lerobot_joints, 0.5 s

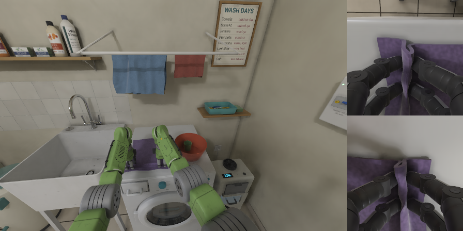R joints -19 61 12 26 140 118 -20, 683 5 19, 4 0 -100, -100 2 -4, 4, tips 19 -12 148, 18 8 148, -18 9 148, -18 -10 149. L joints 1 47 23 37 133 131 -49, 687 203 19, 4 0 -100, 100 -1 4, 4, tips 18 11 149, 18 -9 149, -18 -9 148, -18 11 149. Torso joints 618. Camera 124 -9 654, 89 -9 -45, -11 -99 0
{"right_j1.pos": -18.9, "right_j2.pos": 60.5, "right_j3.pos": 11.8, "right_j4.pos": 25.9, "right_j5.pos": 139.5, "right_j6.pos": 118.0, "right_j7.pos": -19.7, "right_grip.pos": 3, "right_thumb_x.pos": 18.9, "right_thumb_y.pos": -12.5, "right_thumb_z.pos": 148.3, "right_index_x.pos": 18.4, "right_index_y.pos": 7.5, "right_index_z.pos": 147.9, "right_middle_x.pos": -18.4, "right_middle_y.pos": 8.7, "right_middle_z.pos": 147.9, "right_ring_x.pos": -18.4, "right_ring_y.pos": -10.4, "right_ring_z.pos": 148.6, "left_j1.pos": 0.6, "left_j2.pos": 46.5, "left_j3.pos": 22.7, "left_j4.pos": 36.9, "left_j5.pos": 132.9, "left_j6.pos": 130.6, "left_j7.pos": -48.6, "left_grip.pos": 3, "left_thumb_x.pos": 18.4, "left_thumb_y.pos": 11.5, "left_thumb_z.pos": 148.6, "left_index_x.pos": 18.4, "left_index_y.pos": -8.5, "left_index_z.pos": 148.6, "left_middle_x.pos": -18.4, "left_middle_y.pos": -9.3, "left_middle_z.pos": 148.3, "left_ring_x.pos": -18.4, "left_ring_y.pos": 10.6, "left_ring_z.pos": 148.6, "t1.pos": 618.1}

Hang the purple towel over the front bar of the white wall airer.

{"right_j1.pos": -19.0, "right_j2.pos": 59.9, "right_j3.pos": 11.4, "right_j4.pos": 27.1, "right_j5.pos": 139.2, "right_j6.pos": 118.5, "right_j7.pos": -20.0, "right_grip.pos": 0, "right_thumb_x.pos": 18.9, "right_thumb_y.pos": 19.0, "right_thumb_z.pos": 130.1, "right_index_x.pos": 18.4, "right_index_y.pos": -32.7, "right_index_z.pos": 119.5, "right_middle_x.pos": -18.4, "right_middle_y.pos": -31.6, "right_middle_z.pos": 119.6, "right_ring_x.pos": -18.4, "right_ring_y.pos": 31.1, "right_ring_z.pos": 120.2, "left_j1.pos": 0.6, "left_j2.pos": 45.4, "left_j3.pos": 24.2, "left_j4.pos": 36.5, "left_j5.pos": 132.9, "left_j6.pos": 130.3, "left_j7.pos": -48.4, "left_grip.pos": 0, "left_thumb_x.pos": 18.4, "left_thumb_y.pos": -19.5, "left_thumb_z.pos": 129.4, "left_index_x.pos": 18.4, "left_index_y.pos": 32.4, "left_index_z.pos": 119.2, "left_middle_x.pos": -18.4, "left_middle_y.pos": 31.8, "left_middle_z.pos": 119.9, "left_ring_x.pos": -18.4, "left_ring_y.pos": -32.1, "left_ring_z.pos": 119.1, "t1.pos": 650.9}
